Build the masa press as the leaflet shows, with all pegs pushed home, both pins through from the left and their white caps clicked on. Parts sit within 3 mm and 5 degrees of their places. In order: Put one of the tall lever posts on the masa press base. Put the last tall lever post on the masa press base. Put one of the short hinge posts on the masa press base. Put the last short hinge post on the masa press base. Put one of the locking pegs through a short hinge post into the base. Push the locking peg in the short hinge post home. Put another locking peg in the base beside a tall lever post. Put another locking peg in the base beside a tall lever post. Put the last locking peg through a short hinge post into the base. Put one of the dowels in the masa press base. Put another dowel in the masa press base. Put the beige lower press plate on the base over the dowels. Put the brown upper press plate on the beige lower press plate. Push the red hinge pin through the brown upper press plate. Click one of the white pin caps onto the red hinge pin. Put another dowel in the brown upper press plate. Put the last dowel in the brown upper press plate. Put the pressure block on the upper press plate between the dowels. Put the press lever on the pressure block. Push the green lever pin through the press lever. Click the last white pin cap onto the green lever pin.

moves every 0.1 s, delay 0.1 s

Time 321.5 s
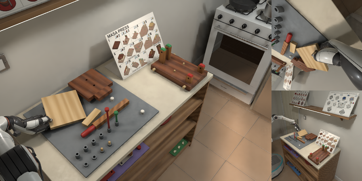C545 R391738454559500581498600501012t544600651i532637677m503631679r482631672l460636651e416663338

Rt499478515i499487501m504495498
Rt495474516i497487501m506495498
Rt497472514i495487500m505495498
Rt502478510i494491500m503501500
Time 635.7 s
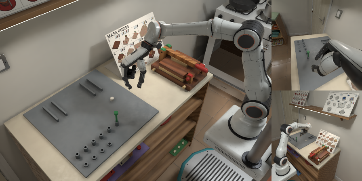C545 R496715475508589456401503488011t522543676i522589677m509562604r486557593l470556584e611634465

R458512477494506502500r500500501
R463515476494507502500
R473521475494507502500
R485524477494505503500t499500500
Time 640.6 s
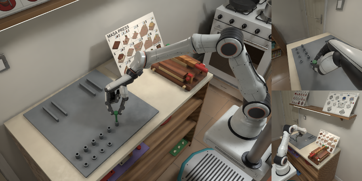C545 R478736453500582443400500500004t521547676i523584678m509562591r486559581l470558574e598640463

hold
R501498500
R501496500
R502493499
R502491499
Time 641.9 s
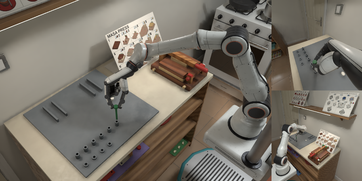C545 R479723455500584446400501502006t521547676i523584678m509564589r486561580l469559572e605636461

R514488514510504496500
R515492516511505495500
R516494517512505494500
R515493517512505495500
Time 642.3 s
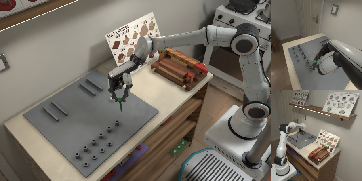C545 R485719462502591459401507510006t521547676i523584678m509564589r486561580l469559572e612632458

R515493517512505495500
R515493517512505495500
R514493517513505495500
R514493516513505494500
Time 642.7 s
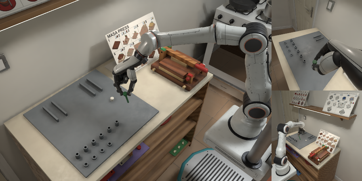C545 R491716470505596474403511520006t521547676i523584678m509564589r486561580l469559572e618630455

R515493516512505494500
R515494517512505495500
R515494518512505495500
R515494517512505494500
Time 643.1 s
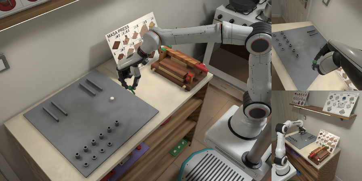C545 R497714478511599490406513530006t521547676i523584678m509564589r486561580l469559572e621629453

R515495518513505494500
R514495518512505494500
R513496520512505494500
R513499522512505494500
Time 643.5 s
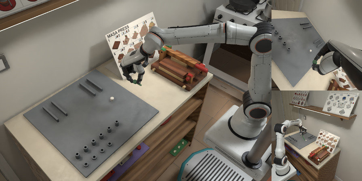C545 R503712487518598506410514540006t521547676i523584678m509564589r486561580l469559572e623628452

R512504526512504493500
R510508531512503493500t504522493
R508511534512503492500
R508513536512504492500
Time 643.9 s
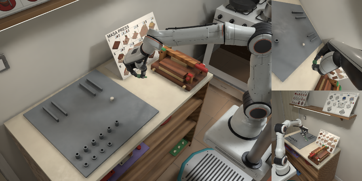C545 R507714500527594521414515548006t522547676i523584678m509564589r486561580l469559572e619629453

R508513537512504492500
R509513537512503492500
R508513536512502493500
R509513536513503492500
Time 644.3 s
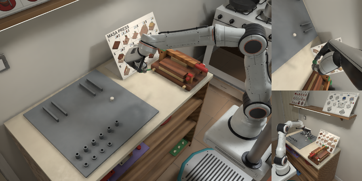C545 R511719516539586533418516555006t523547676i523584678m509564589r486561580l469559572e612632456

R509514535513503492500
R508514535512503493500
R510514535512503493500
R511515536512503492500
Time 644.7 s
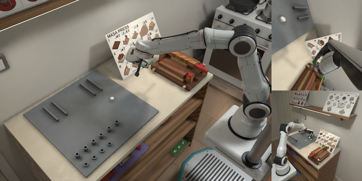C545 R514724532550574545423514562006t523547676i523584678m509564589r486561580l469559572e604636459

R513515535511503493500
R515515532509502494500
R516513527508501495500
R513511521506501496500
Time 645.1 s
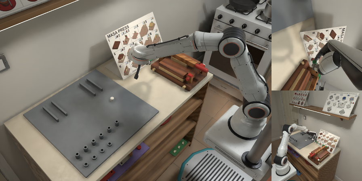C545 R520730547558563552427512567006t523547676i523584678m509564589r486561580l469559572e598640463

R509507513504501498500
R505504506502500499500
hold
hold
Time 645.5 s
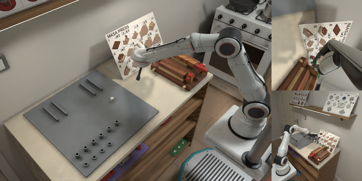C545 R523732552560559554428511569006t523547676i523584678m509564589r486561580l469559572e597641465

R503499501501500499500
R504499502502499499500
R504499502502499499500
R504499502501500499500
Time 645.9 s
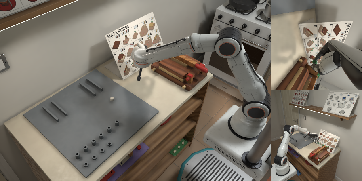C545 R523732552561557556427511568006t523547676i523584678m509564589r486561580l469559572e597641465

R504499503501500498500
R504499503
R503499501501500499500
R502499500
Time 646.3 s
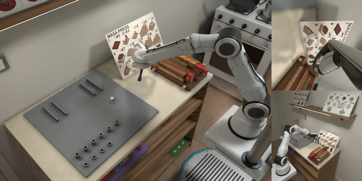C545 R525732553562555557428511568006t523547676i523584678m509564589r486561580l469559572e597641465

hold
hold
R502499501
R503499502500499501500
R504499503
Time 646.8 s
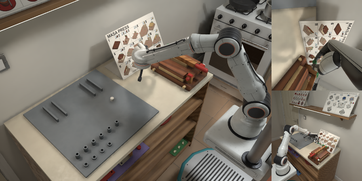C545 R525732554562554557428511568006t523547676i523584678m509564589r486561580l469559572e597641465

R505499502
R504499502
R504499503
R505499504
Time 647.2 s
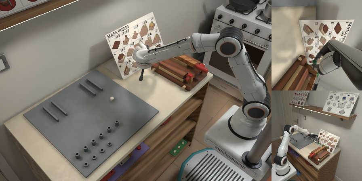C545 R526732555561555557427511568006t523547676i523584678m509564589r486561580l469559572e598641465

R506499504
R506498504t502523493
R506499504
R505499504
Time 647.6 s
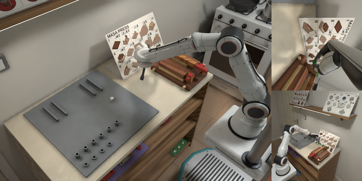C545 R528732557561555557427511568006t523547676i523584678m509564589r486561580l469559572e599640466

R505499504
hold
hold
hold
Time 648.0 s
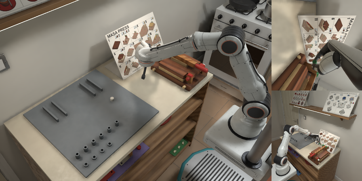C545 R529732558561555557427511568005t523547676i523584678m509564589r486561580l469559572e600640466

R502499502
R503499503
R503499503
R504499503
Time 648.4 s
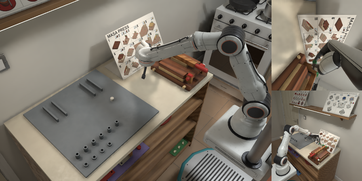C545 R529732559561555557427511568005t523547676i523584678m509564589r486561580l469559572e600640466

R504499503
R504499502
R504499502
R504499502
